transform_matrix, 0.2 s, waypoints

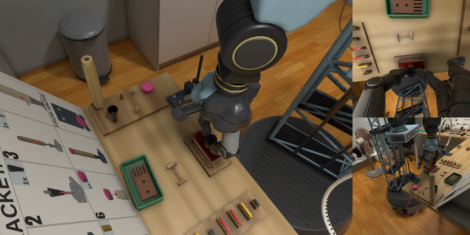R 443 -288 75, 0 0 -100, -52 -85 0, 20, tips 0 -23 175, 30 97 176, 0 20 177, -30 97 176. Camera 744 -208 578, -49 -28 -83, -58 81 7
matrix: 0.852 -0.524 0.000 0.443 -0.524 -0.852 0.000 -0.288 0.000 0.000 -1.000 0.075; gripper: 0.020; thumb: 0.000 -0.023 0.175; index: 0.030 0.097 0.176; middle: 0.000 0.020 0.177; ring: -0.030 0.097 0.176

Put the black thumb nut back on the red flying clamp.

matrix: 0.528 -0.849 0.000 0.443 -0.849 -0.528 0.000 -0.288 0.000 0.000 -1.000 0.074; gripper: 0.005; thumb: 0.000 -0.016 0.173; middle: 0.000 0.008 0.173
